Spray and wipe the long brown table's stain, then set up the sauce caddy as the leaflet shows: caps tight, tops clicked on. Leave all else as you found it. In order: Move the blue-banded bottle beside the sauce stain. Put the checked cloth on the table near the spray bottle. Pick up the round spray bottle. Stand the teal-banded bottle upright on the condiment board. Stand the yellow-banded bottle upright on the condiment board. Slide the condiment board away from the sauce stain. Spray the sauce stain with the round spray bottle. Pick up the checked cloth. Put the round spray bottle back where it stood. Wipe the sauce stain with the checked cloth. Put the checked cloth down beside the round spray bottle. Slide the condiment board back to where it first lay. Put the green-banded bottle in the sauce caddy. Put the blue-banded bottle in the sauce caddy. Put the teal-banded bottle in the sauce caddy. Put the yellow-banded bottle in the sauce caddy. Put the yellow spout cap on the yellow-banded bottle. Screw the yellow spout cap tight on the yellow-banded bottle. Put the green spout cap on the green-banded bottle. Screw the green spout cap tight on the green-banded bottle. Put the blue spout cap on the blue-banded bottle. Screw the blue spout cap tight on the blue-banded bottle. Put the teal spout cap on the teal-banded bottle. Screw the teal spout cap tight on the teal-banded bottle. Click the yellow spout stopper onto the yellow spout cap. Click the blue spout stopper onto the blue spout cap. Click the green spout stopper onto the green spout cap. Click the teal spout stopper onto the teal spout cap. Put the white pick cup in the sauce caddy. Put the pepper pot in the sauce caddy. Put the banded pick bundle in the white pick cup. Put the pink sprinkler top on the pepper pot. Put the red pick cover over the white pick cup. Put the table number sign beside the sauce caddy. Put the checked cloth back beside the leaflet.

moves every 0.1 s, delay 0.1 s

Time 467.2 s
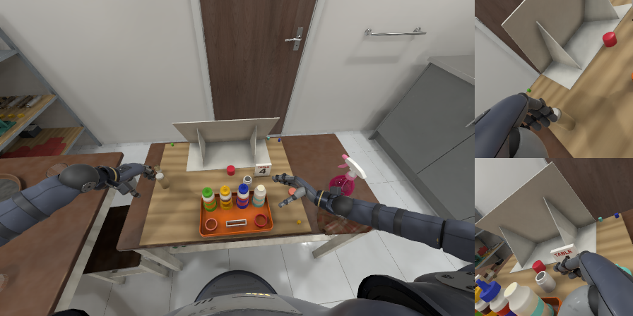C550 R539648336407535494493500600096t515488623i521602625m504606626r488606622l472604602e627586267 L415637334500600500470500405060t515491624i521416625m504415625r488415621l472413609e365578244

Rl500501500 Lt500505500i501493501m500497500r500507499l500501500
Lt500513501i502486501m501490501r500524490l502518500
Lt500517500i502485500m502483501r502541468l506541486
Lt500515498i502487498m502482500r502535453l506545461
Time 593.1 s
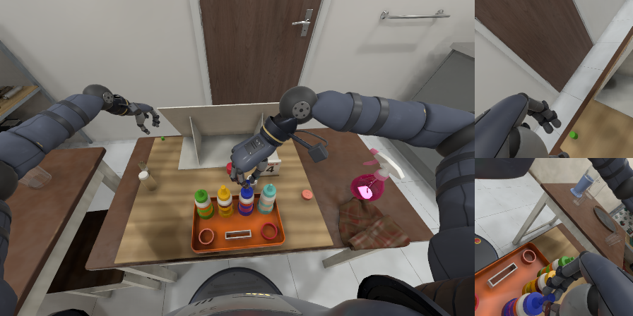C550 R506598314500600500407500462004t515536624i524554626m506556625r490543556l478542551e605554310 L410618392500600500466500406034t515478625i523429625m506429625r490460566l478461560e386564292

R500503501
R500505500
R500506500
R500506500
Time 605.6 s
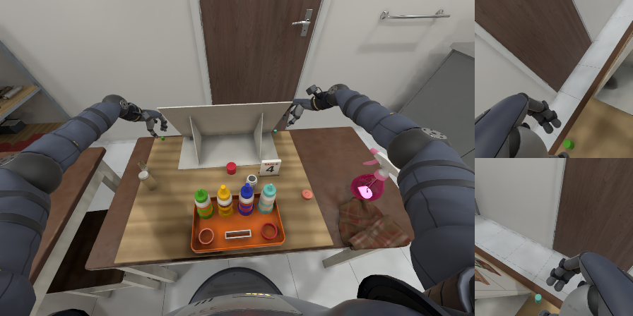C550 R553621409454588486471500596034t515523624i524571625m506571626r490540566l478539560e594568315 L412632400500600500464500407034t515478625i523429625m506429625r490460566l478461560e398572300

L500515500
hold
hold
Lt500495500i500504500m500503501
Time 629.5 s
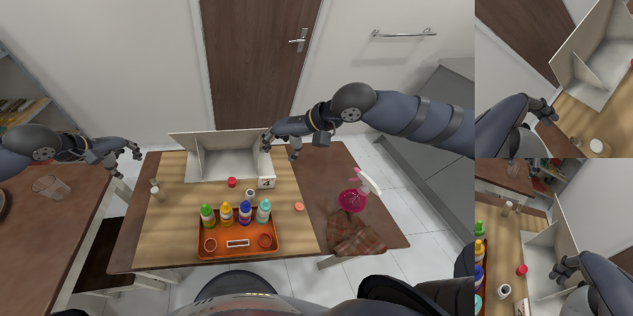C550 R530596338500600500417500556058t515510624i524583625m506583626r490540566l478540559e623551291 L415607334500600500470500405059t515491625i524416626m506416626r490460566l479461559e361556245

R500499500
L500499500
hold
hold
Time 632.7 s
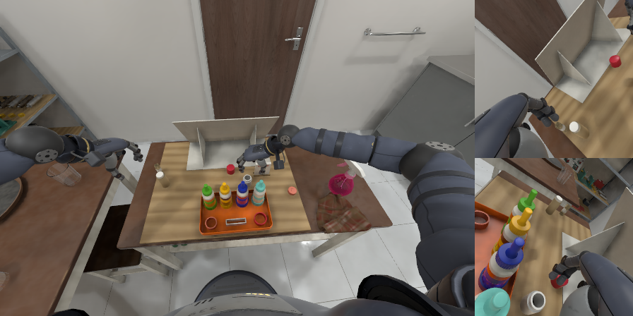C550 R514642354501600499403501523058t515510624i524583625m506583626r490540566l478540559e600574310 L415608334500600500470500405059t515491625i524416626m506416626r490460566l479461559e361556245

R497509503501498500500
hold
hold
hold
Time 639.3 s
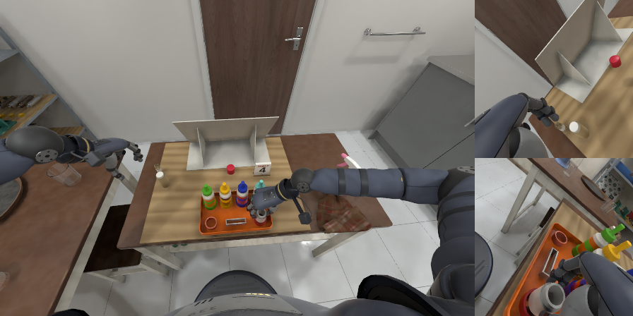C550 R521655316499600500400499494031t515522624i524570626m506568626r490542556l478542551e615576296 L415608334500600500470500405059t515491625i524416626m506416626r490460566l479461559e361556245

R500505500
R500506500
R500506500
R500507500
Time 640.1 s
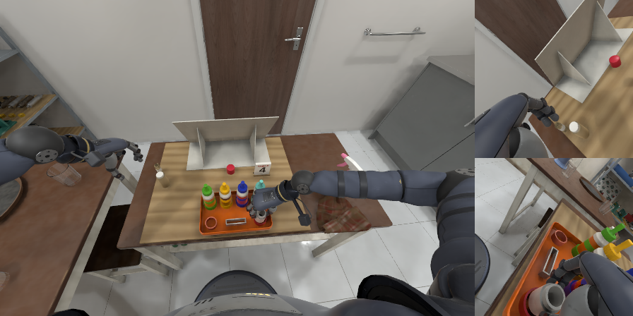C550 R521657316497600501400497494032t515522624i523569625m506567625r490543556l478542551e615577295 L415608334500600500470500405059t515491625i524416626m506416626r490460566l479461559e361556245

hold
hold
R500497500
R500495500
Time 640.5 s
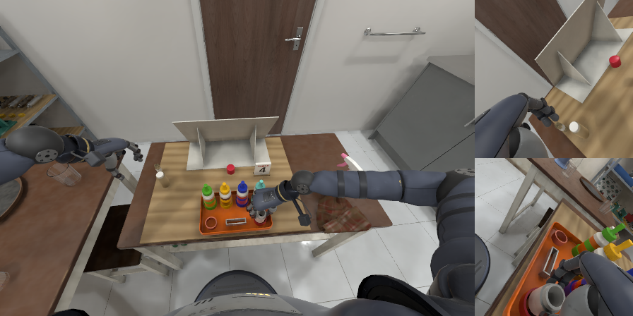C550 R521657316497600501400497494032t515522624i523569625m506567625r490543556l478542551e615578296 L415608334500600500470500405059t515491625i524416626m506416626r490460566l479461559e361556246

R500495500
hold
hold
hold
R501500499500500499500
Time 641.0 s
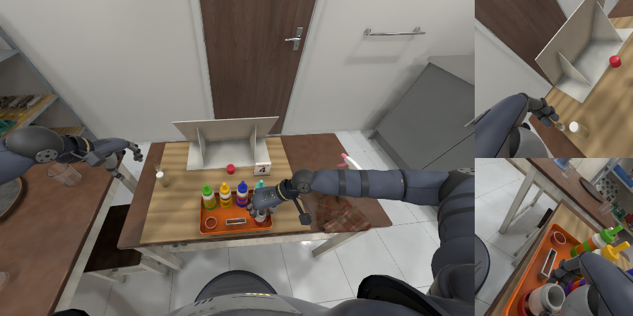C550 R521655316497600501400497494032t515522624i523569625m506567625r490543556l478542551e615577295 L415608334500600500470500405059t515491625i524416626m506416626r490460566l479461559e361556246

R501500498500500497500
R501501498500500496500
R501503499
R500505500
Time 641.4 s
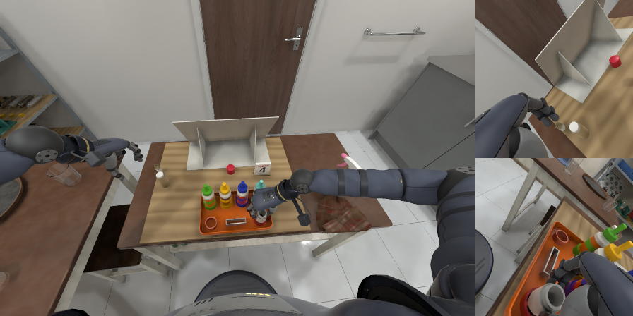C550 R521656315501600501400501494032t515522624i523569625m506567625r490543556l478542551e614577296 L415608334500600500470500405059t515491625i524416626m506416626r490460566l479461559e361556246

R500506500
R500506500
R500505500
R500505500
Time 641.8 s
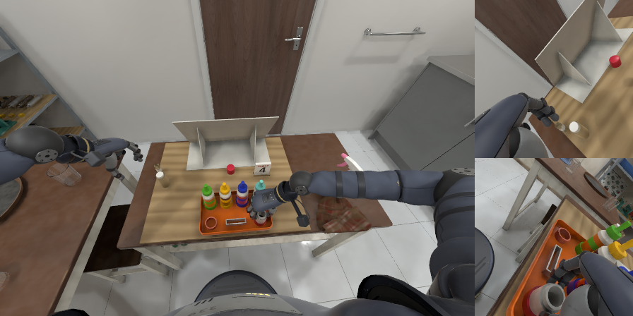C550 R521658315501600501400501494032t515522624i523569625m506567625r490543556l478542551e614578296 L415608334500600500470500405059t515491625i524416626m506416626r490460566l479461559e361556245

R500506500
R500506500
R500505500
R500505500
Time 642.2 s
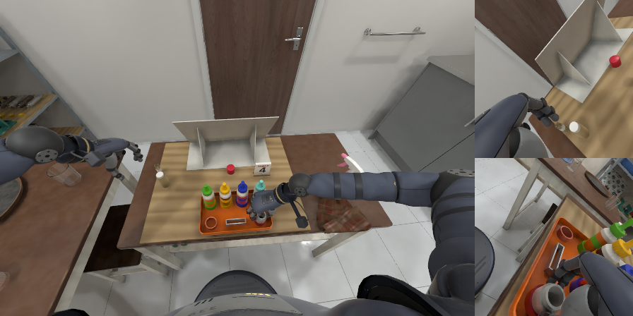C550 R521661315501600501400501494032t515522624i523569625m506567625r490543556l478542551e613579296 L415608334500600500470500405059t515491625i524416626m506416626r490460566l479461559e361556245

R500504500t500522494m500492498
hold
hold
Rt501514497i500493499m500494498
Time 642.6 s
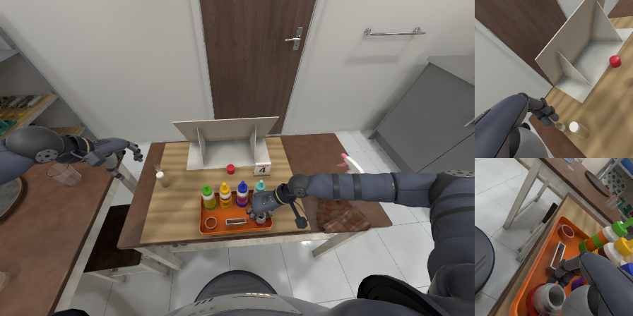C550 R521662315501600501400501494031t514522624i523569625m506568626r490543556l478542551e613580296 L415608334500600500470500405059t515491625i524416626m506416626r490460566l479461559e361556246

Rt501503500i500498500m500498500
Rt501499500i500501500m500501500
Rt500498500i499502500m500502500
Rt500497500i499504500m500503500
Rt500495500i500505500m500507500r500499501l500500501
Rt501491500i500509500m500512500r500498504l500499504
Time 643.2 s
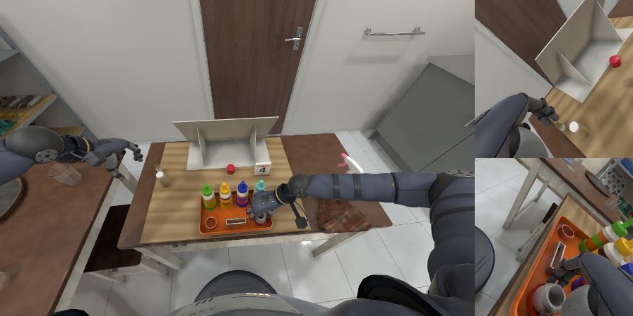C550 R521662315501600501400501494036t514520624i523572625m506570626r490543556l478542551e613580296 L415608334500600500470500405059t515491625i524416626m506416626r490460566l479461559e361556246

Rt501494500m500511499r500497505l501497504
Ri500505500m500506499r500499506l500499504
Rl500500502
Rt501498500r500500502l500500502
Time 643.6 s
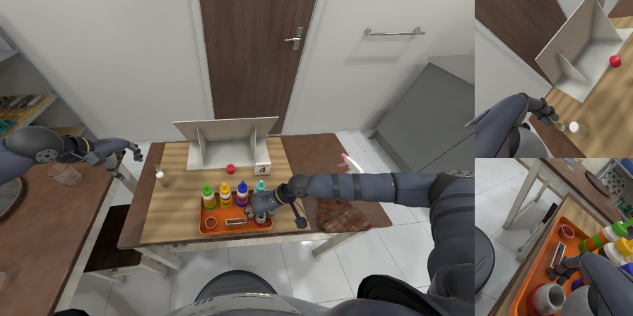C550 R521662315501600501400501494053t514513624i523581625m506582625r490540561l478539555e613580296 L415608334500600500470500405059t515491625i524416626m506416626r490460566l479461559e361556245

Rm501500500r500500502
Rr500500502l501500502
Rr500500502
R501495499t500497500r500500502l500500502 L500502502500499500500t500499500
R501480499 L502507510500496500500
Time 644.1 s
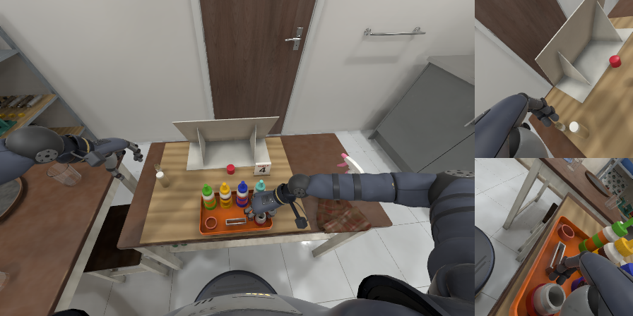C550 R521662315501600501400501494054t515513624i523581625m507582625r490540565l479540558e613580296 L415608334500600500470500405059t515491625i524416626m506416626r490460566l479461559e361556245

R500465500t500499500 L503516518500493500500i500501500m500501500
R500458501t500501500l501500501 L503531524500491500500
R501458501e508478500 L503543526500490500500i500499500
R503459503499503500500 L503548526500490500500t500495500i500501500m500503500
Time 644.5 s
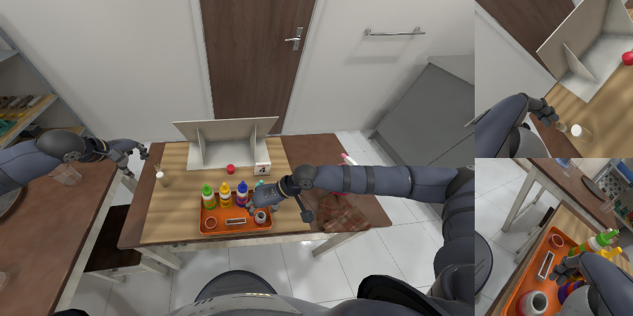C550 R522647315501600502400501494056t515511624i523581625m507582625r490540566l479539559e616575295 L416618342500600499480499402058t515490625i524417626m506417626r490460566l479461559e363559253

R509463508499508500500i501501500 L503548526501490500500t500500499i500499500m500501500
R522475516500516500500 L503548526501490500500t500494499i500503499m500503499r500500499
R533487524500524500500t500499500m500501500 L504542523501491500500t500501500i500502500m500499500r500500501
R538498528499528501500 L503524513i500501500m500499500
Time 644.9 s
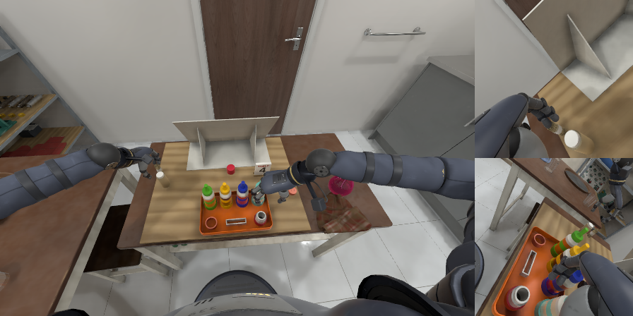C550 R528634320502600501401501512056t515511624i524582625m507582625r490540566l479539560e622566291 L417638354500600499495499400052t515486624i524418625m506419625r490460566l479461559e369570264

R539503530500529501500i500501500 L501507504501498501500
R539505529500530500500 L499500500
R539505530500530500500t500499500i500501500m500501500
R539505530500530500500 Lr500500499
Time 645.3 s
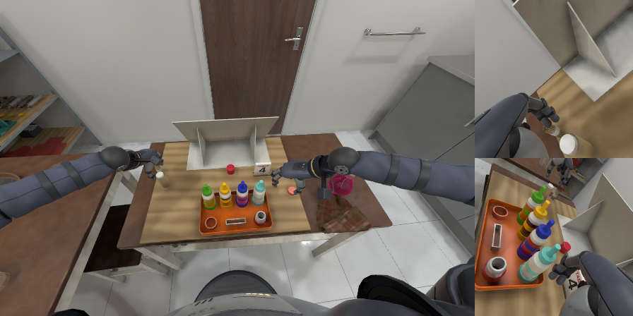C550 R545635333501600500415501553057t515511624i524583625m507583625r490540566l479539560e628563281 L417642356500600500498500400055t515488624i524418626m506418625r490460567l479461559e371573268

R540506530500530500500t500499500i500501500 L500500500
R540505530501530500500
R534504526501526500500
R519502515501515500500
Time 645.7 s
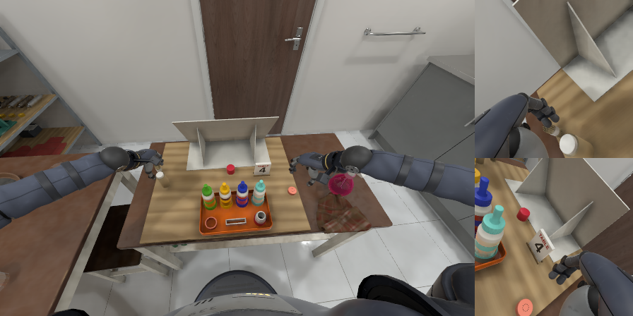C550 R561637346500600500446500584059t515510624i524584625m507584625r490540566l479539560e631563275 L417642356500600500498500400055t515488624i524418626m506418625r490460566l479461559e371573268

hold
R500500500
hold
L500504500
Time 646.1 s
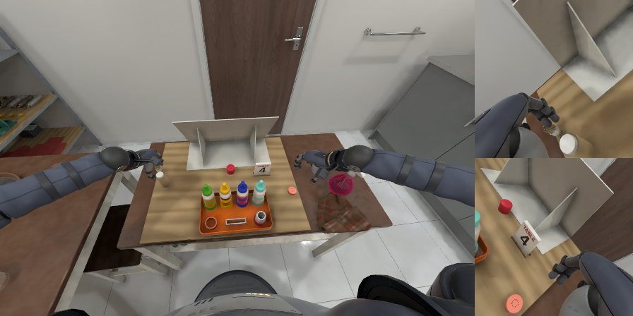C550 R565638348500600500453500588059t515510624i524584625m507584625r490540566l479539560e631563274 L417642356500600500498500400055t515488624i524418626m506418625r490460566l479461559e371573268

L500517501e503504504
L500529502
L499533501
L499529500
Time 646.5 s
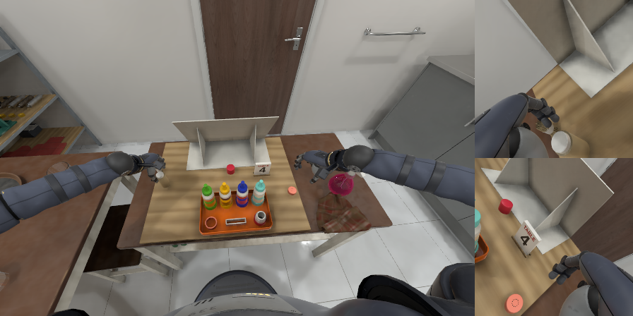C550 R564637348500600500453500588059t515510624i524584625m507584625r490540566l479539560e631563274 L417650356500600500498500400055t515488624i524418626m506418625r490460566l479461559e372575269

L500516499
hold
hold
Lt500495500i500505500m500505500
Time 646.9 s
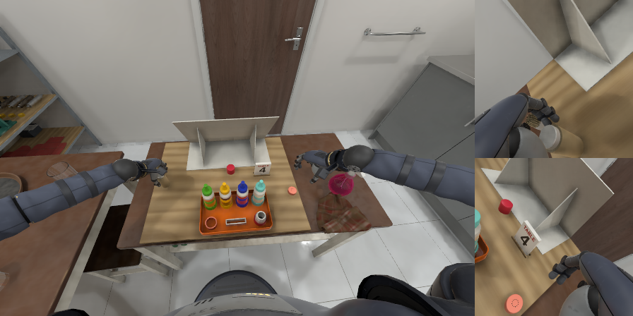C550 R564637348500600500453500588059t515510624i524584625m507584625r490540566l479539560e631563274 L417656356500600500498500400055t515488624i524418626m506418625r490460566l479461559e374579270

hold
Lt500495500i500505500m500505500
Lt500496500i500506500m500505500
L500499500t500496500m500505500
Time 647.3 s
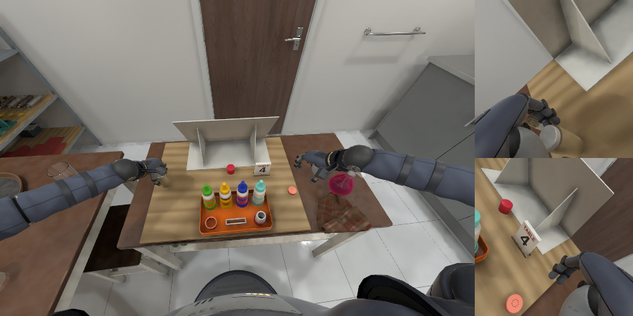C550 R564637348500600500453500588059t515510624i524584625m507584625r490540566l479539560e631563274 L417656356500600500498500400045t515483624i524424626m506423625r490460566l479461559e374579269

Lt500496500i500506500m500505500
Lt500496500i500506500m500505500
Lt500496500i500506500m500505500
Lt500495500i500506500m500505500
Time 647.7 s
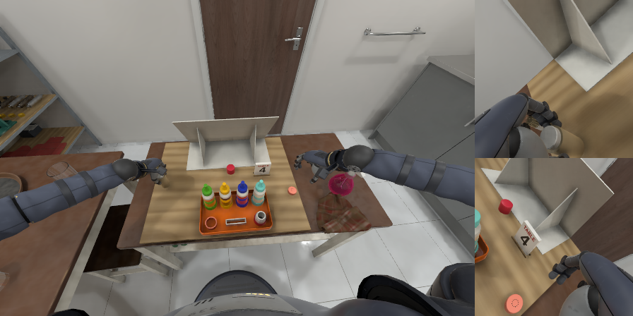C550 R564637348500600500453500588059t515510624i524584625m507584625r490540566l479539560e631563274 L417656356500600500498500400033t515479625i524431626m506430625r490460566l479461559e374579269

Lt500500499i500501500m500505500
Lt500497499i500503499m500501499
Lt501488498i499507498m500504498r500500499l500500499
Lt502479495i499510497m500507497r500500497l500500497
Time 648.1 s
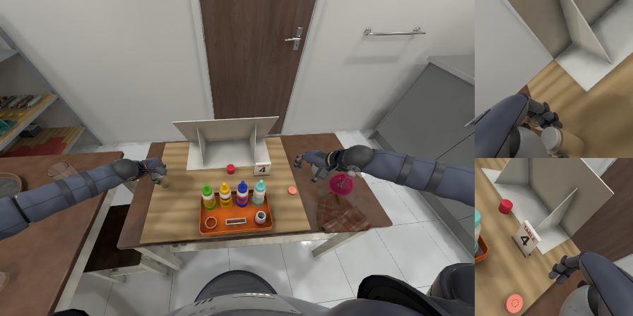C550 R564637348500600500453500588059t515510624i524584625m507584625r490540566l479539560e631563274 L417656356500600500498500400031t515479624i524433626m506433625r490460566l479461559e374579269

L500500500t502476494i498512497m499509497
Lr500500497l501500497
Lm499510496r500500497
Lt503478494i498513496r500500497l500500498
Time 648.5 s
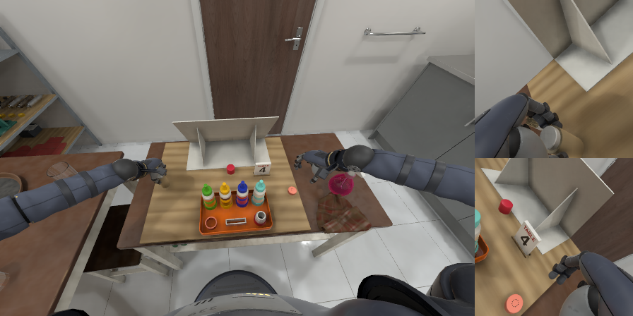C550 R564637348500600500453500588059t515510624i524584625m507584625r490540566l479539560e631563274 L417656356500600500498500400028t514477624i524433626m506433625r490460562l479461556e374579270

L502496498500501499500r500500497l500500498
L508481494500505499500
L516470487500511500500m500509497r500499497l500499498
L528472478500520500500
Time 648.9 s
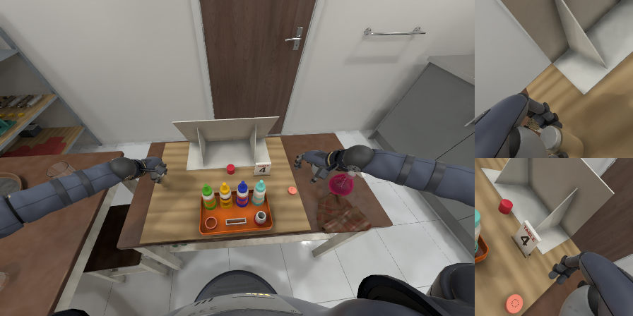C550 R565637348500600500453500588059t515510624i524584625m507584625r490540566l479539560e631563274 L419651354500600500493500400028t514477624i523433626m506434625r491460559l479460553e373577268

L538481470500526500500
L541485468500529500500r499499499l500499499
L541486467499530500500e497488501
L542486468499530499500e499488505
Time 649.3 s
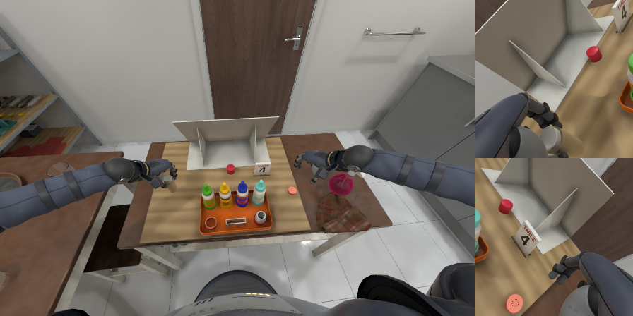C550 R564637348500600500453500588059t515510624i524584625m507584625r490540566l479539560e631563274 L435643342500600501456500410028t514477624i523433626m506433625r490459557l478459552e370572266

L542486467500530499500r500499499l500499499
L543487467500530499500
L543487467499529500500
L543486467499529500500
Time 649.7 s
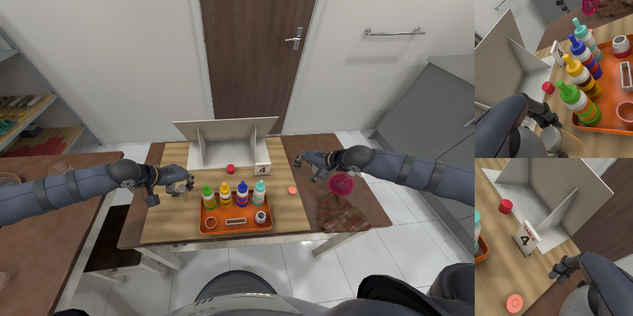C550 R564637348500600500453500588059t515510624i524584625m507584625r490540566l479539560e631563274 L453637328500600500422501437028t514477624i523433626m506434625r490458556l478458551e370569268

L542488468500529500500
L539494469500528499500
L533503473499524499500
L521517483499515500500e514508517
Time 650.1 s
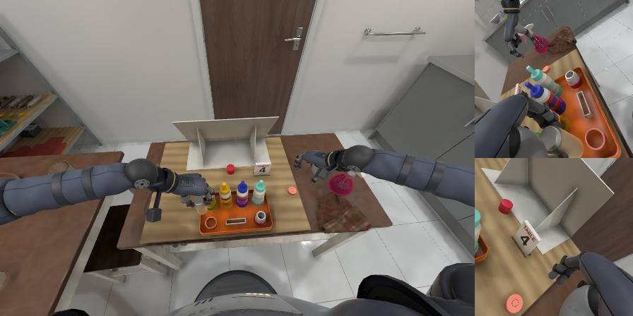C550 R564638348500600500453500588059t515510624i524584625m507584625r490540566l479539560e631563274 L470633315500600501403501475028t514477624i523433626m506434625r490458556l478458551e374569277

L510528492499507500500
L503532497
L501528499
L500516500
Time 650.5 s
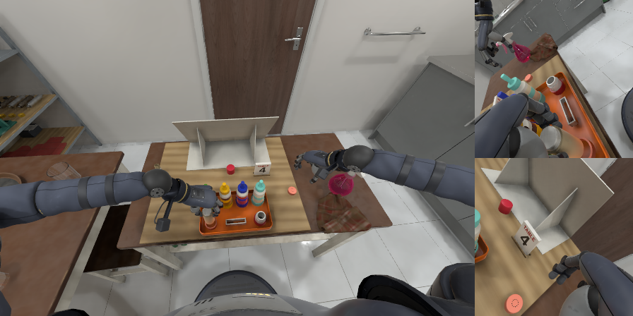C550 R564638348500600500453500588059t515510624i524584625m507584625r490540566l479539560e631563274 L474645311500600499401500484028t514477624i523433626m506434625r490458556l478458551e379574281

hold
L500500500501500500500
hold
hold
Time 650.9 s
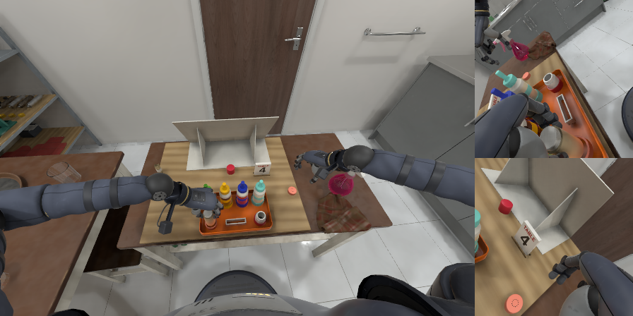C550 R564638348500600500453500588059t515510624i524584625m507584625r490540566l479539560e631563274 L474647311500600500401500484028t514477624i523433626m506434625r490458556l478458551e380576281

hold
L500502500499500500500
L500505500498500500500
L500506500
L500505499
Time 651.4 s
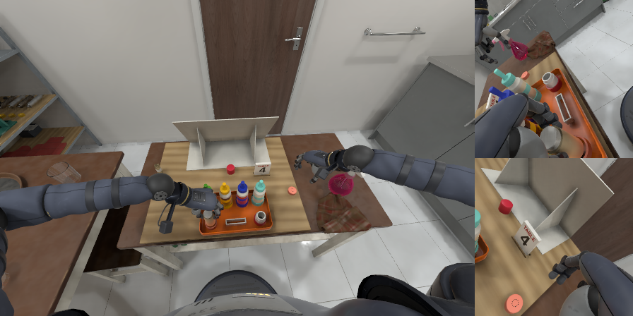C550 R564638348500600500453500588059t515510624i524584625m507584625r490540566l479539560e631563274 L474649311500600498401500484028t514477624i523433626m506434625r490458556l478458551e380577282

L500505499
L500506500
L500506500
L500505500
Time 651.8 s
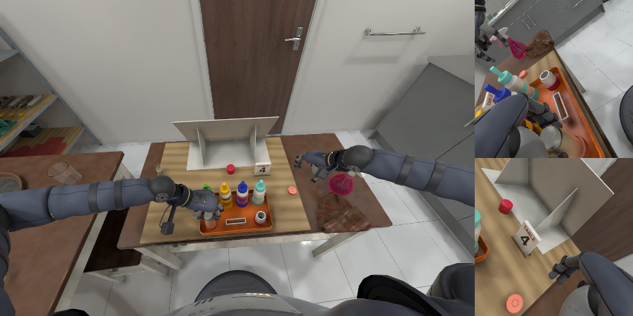C550 R564637348500600500453500588059t515510624i524584625m507584625r490540566l479539560e631563274 L474651311500600498401500484028t514477624i523433626m506434625r490458556l478458551e381578282

L500505500
L500506500
L500505500
L500503500
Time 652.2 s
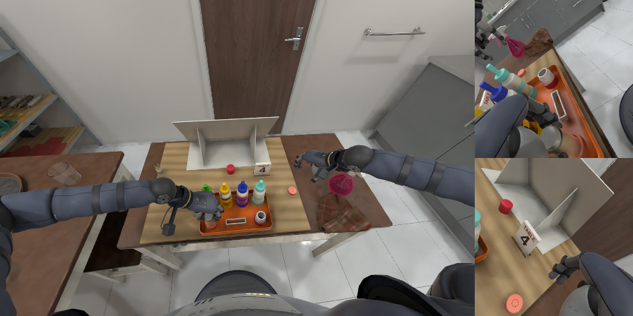C550 R564638348500600500453500588059t515510624i524584625m507584625r490540566l479539560e631563274 L474654311500600498401500484028t514477624i523433626m506434625r490458556l478458551e381579282

hold
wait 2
Lt502487497i499507498m500505498
Lt500499500i500501500m500501500
Lt500501500i500499500m500499500
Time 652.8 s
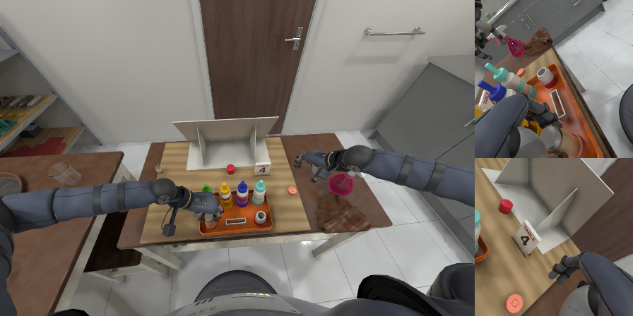C550 R564638348500600500453500588059t515510624i524584625m507584625r490540566l479539560e631563274 L474654311500600498401500484028t514477624i523433626m506433625r490458556l478458551e381579282

Lt500502500i500497500m500497500
Lt500503500i500496500m500496500
Lt500506500i500491500m500492500r500501502l500501501
Lt500508500i500490500m500490500r500501504l501502503
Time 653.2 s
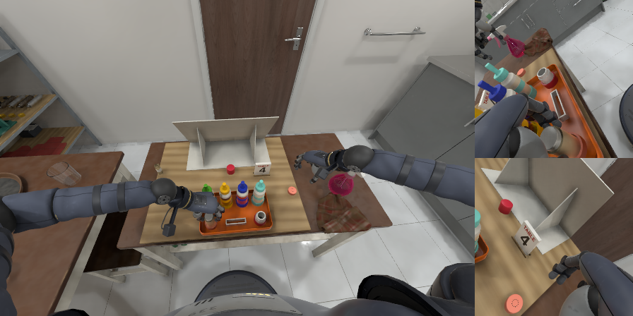C550 R564638348500600500453500588059t515510624i524584625m507584625r490540566l479539560e631563274 L475654311500600498401500484036t514481624i524429626m506429625r490458556l478458551e381579282

Lt501505500l501502506
Lt501502500r500501506l500501504
hold
Lr500500504l500500502
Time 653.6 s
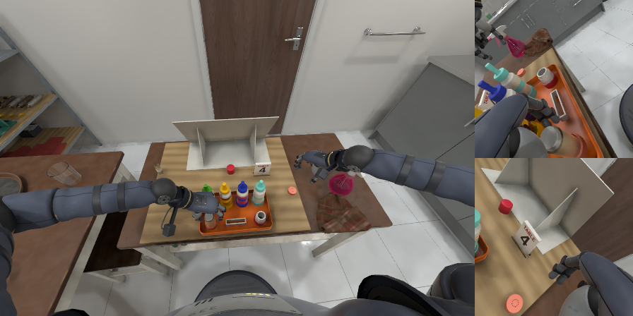C550 R564638348500600500453500588059t515510624i524584625m507584625r490540566l479539560e631563274 L474654311500600498401500484051t515487624i524420626m506421625r490460562l478460556e381579282

Lr500500502
L500492500r500500502
L500474500l500500501
L500459500l500500501
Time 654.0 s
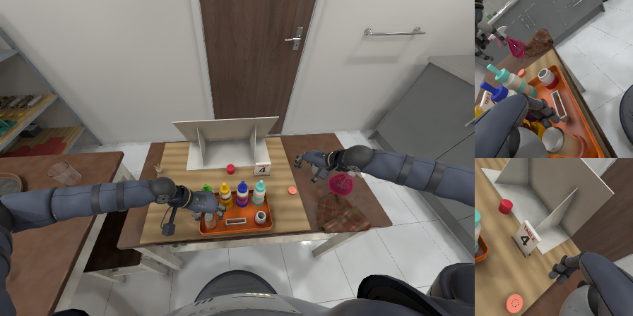C550 R564638348500600500453500588059t515510624i524584625m507584625r490540566l479539560e631563274 L475652311500600498401500484051t515487624i524420626m506420625r490460565l478460558e381579281

L498453501500499500500e492477500
L491459506500493500500t500499500i500501500e489477495
L478472514499483500500l501501501e484482484
L466488521499474500500t500497500i500502500m500501500e482490475
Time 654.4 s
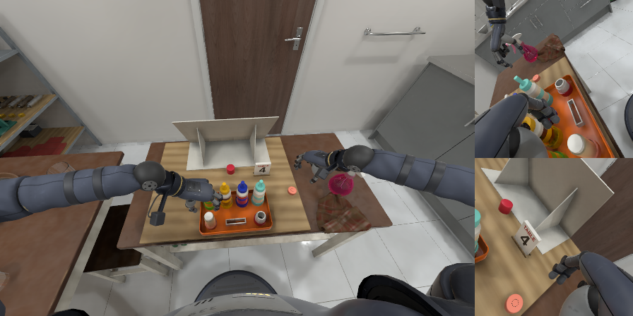C550 R564638348500600500453500588059t515510624i524584625m507584625r490540566l479539560e631563274 L472634313501600499403500477051t515486624i524421626m506420625r490460566l478460559e377570280

L459502526500469500500t500493499i500504499m500503499r500500498l501500499e483496472
L457511528500469501500t500498500i500501500m500501500r499500500l500500501e486500475
L458513532500470501500t500501500r500500501l500500501e490501481
L459512534501472501500t500502500i500499500m500500501r500500501l500500501
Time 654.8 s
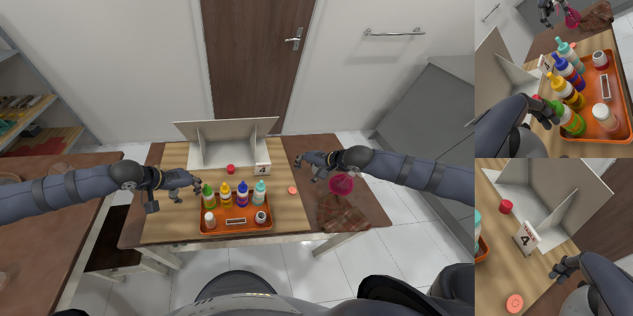C550 R565637348500600500453500588059t515510624i524584625m507584625r490540566l479539560e631563274 L455635324501600498422500438045t515482624i524423625m506422625r490460565l479461559e370568270

L460511536501474501500t500501500
L460509537501476501500i500501500m500501500
L461509538500478500500
L462508539500480500500t500499500m500501500
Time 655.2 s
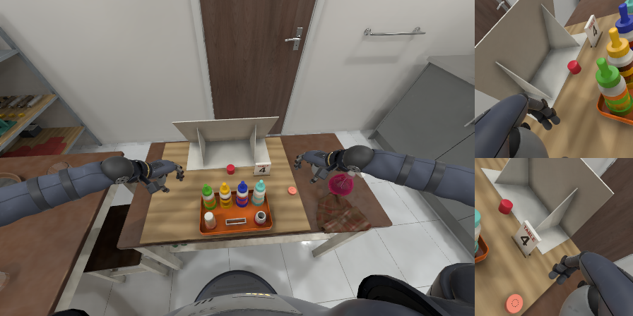C550 R564638348500600500453500588059t515510624i524584625m507584625r490540566l479539560e631563274 L437639340501600499451500413046t515484624i524423625m506422625r490460566l479461560e369569266

L464508540501481501500
L464508540501481501500t500498500i500502500
L464508540500481501500t500499500i500501500e509504516
L464507541500481501500m500501500e511503519
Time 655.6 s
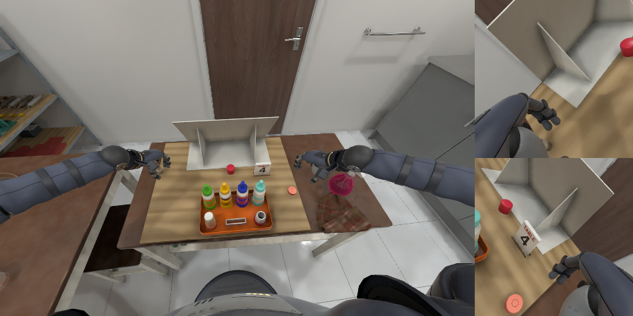C550 R564638348500600500453500588059t515510624i524584625m507584625r490540566l479539560e631563274 L421643357501600499478499403044t515483624i524424626m506423625r490460566l479461560e371571269

L464507541501481501500
L471506533501485501500
L485503516501492501500
hold
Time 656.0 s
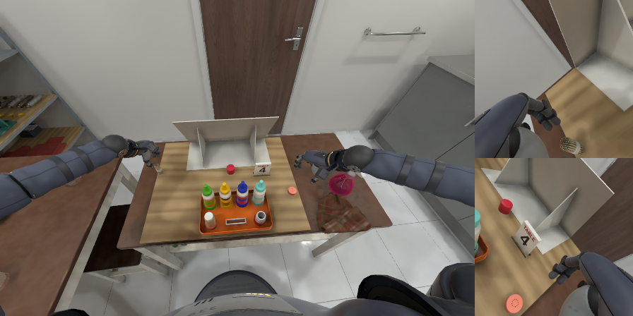C550 R564638348500600500453500588059t515510624i524584625m507584625r490540566l479539560e631563274 L408646372501600499501499400043t515482624i524424626m506424625r490460566l479461560e376573277

hold
hold
L499512501
L497523502
